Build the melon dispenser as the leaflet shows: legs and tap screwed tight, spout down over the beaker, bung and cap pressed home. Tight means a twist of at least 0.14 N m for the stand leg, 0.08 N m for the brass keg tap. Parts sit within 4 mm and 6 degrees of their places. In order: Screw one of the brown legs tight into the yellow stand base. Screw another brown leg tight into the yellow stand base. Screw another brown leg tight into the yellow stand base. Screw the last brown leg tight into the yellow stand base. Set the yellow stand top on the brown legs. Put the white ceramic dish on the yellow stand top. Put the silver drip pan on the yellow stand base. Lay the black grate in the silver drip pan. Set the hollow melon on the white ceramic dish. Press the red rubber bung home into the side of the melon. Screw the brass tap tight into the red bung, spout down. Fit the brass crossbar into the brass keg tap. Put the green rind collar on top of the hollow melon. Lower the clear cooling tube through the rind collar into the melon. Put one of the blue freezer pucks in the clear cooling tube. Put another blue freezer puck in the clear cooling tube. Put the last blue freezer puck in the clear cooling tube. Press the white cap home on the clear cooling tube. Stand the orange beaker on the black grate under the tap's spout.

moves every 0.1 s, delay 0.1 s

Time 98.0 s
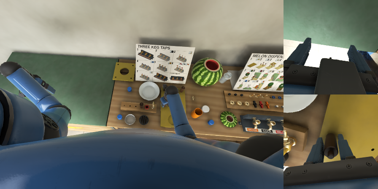C566 R546730330500600501588500548036e556650254 L352682335500600500600500490094e412636284

R500500499500446499500
R500500500500446499500
R501500500500447500500
R501500500500447500500
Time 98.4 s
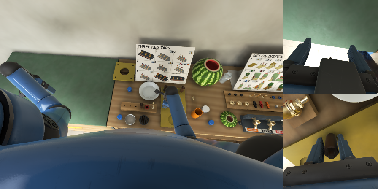C566 R547730330500600501515499599036e556650253 L352682335500600500600500490094e412636284

R500500499500446499500
R500499500500446499500
R500499500499446500500
R500500500499447500500
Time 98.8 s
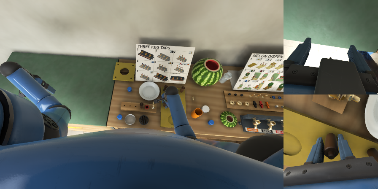C566 R547730330500600501437499578036e556650253 L352682335500600500600500490094e412636284

R500500500500447499500
R500500500500446499500
R500500499500446500500
R500500500500446500500
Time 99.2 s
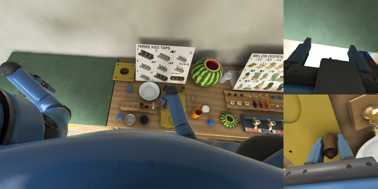C566 R547730330500600501400500506036e556650253 L352682335500600500600500490094e412636284

R500499500500447499500
R500499500500447499500
R500500500500446500500
R500500500500447500500
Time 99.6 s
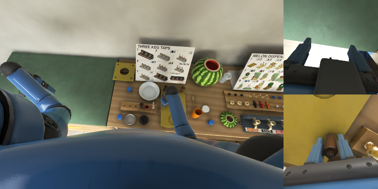C566 R547730330500600501428501431036e556650253 L352682335500600500600500490094e412636284

R500500500500447499500
R500500499500446499500
R500500500500446499486
R500499500500447499500
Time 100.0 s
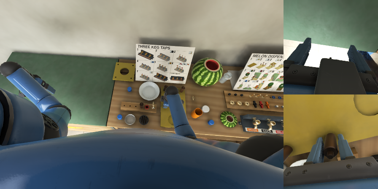C566 R547730330500600501502501400036e556650253 L352682335500600500600500490094e412636284

R500499500500451500500
R500500500500469500500
R500500500500493500500
R500500500500522500500
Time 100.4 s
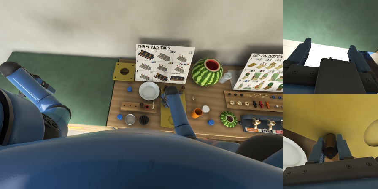C566 R547730330500600501556501417028e556650253 L352682335500600500600500490094e412636284

R500500500500545500500
R500500500500553500494
R500500500500555501500
R500500500501555501500
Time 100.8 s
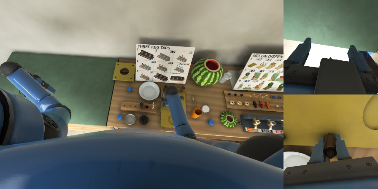C566 R547730330501600501493501400027e556650253 L352682335500600500600500490094e412636284

R500500499501555501500
R500500499501555501500
R500500499501555501500
R500500499501555501500
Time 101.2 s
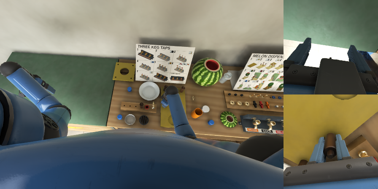C566 R547730330500600500421501439027e556650253 L352682335500600500600500490094e412636284

R500500499501555501500
R500500499500555501500
R500500499500555501490
R500500499501556500500
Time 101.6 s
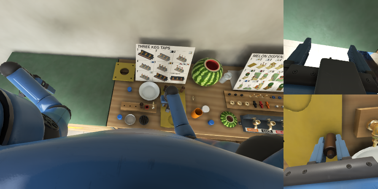C566 R547730330500600501402500519027e556650253 L352682335500600500600500490094e412636284

R500500499500556500500
R500500500500556501500
R501500500501554501500
R500500500501539501500
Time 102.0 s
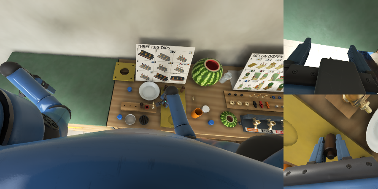C566 R547730330501600501440500580028e556650253 L352682335500600500600500490094e412636284

R501500500500523501500
R501500500500511501500
hold
hold
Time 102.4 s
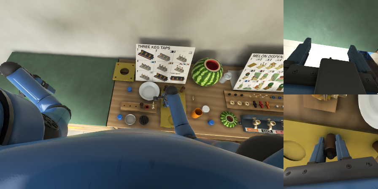C566 R547730330500600500475500597027e556650253 L352682335500600500600500490094e412636284

R500500499501501500515
R500500499501501500509
hold
hold
hold
